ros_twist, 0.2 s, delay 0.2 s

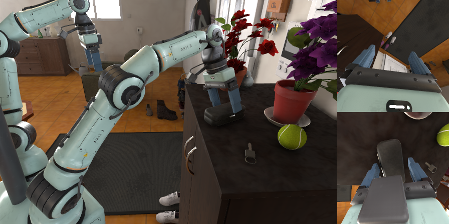R 470 -381 44, 10 -35 -93, -32 -90 30, 83. L 307 132 115, 8 0 -100, 27 96 2, 94. Camera -100 -636 347, 65 58 -48, 67 -74 1

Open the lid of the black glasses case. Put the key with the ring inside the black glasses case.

right_twist: {linear: {x: -0.101, y: -0.086, z: 0.069}, angular: {x: 0.25, y: -0.17, z: 0.50}}
right_gripper: {position: 0.083}
left_twist: {linear: {x: 0.029, y: -0.172, z: -0.011}, angular: {x: 0.08, y: -0.35, z: -1.08}}
left_gripper: {position: 0.094}
